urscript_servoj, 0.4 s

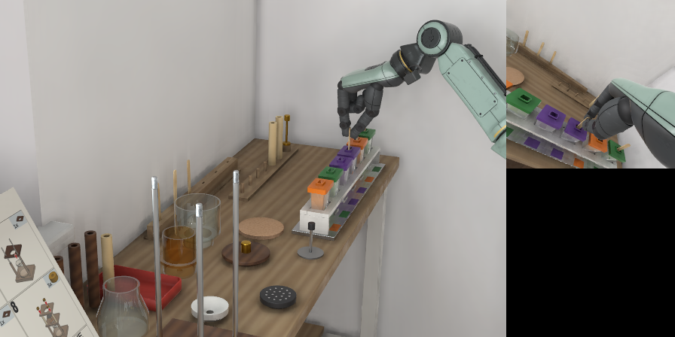R joints -19 -6 133 18 -82 -21, 460 224 139, 15 12 -98, 69 70 19, 0, tips 21 47 148, 23 62 150, 8 54 76, -14 51 67. Torso joints 653. Base. Camera -1054 955 681, 88 -30 -35, -32 -95 1
servoj([-0.3380, -0.1083, 2.3148, 0.3219, -1.4228, -0.3745])
rq_move(255)
set_thumb([0.021, 0.047, 0.148])
set_index([0.023, 0.062, 0.150])
set_middle([0.008, 0.054, 0.076])
set_ring([-0.014, 0.051, 0.067])
set_torso([0.653])
set_base([0.000, 0.000, 0.0000])

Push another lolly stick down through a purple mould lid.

servoj([-0.3379, -0.1218, 2.2950, 0.3237, -1.3901, -0.3858])
set_thumb([0.025, 0.062, 0.143])
set_index([0.025, 0.047, 0.144])
set_middle([0.008, 0.053, 0.076])
set_ring([-0.014, 0.051, 0.068])
set_base([0.000, 0.000, -0.0004])
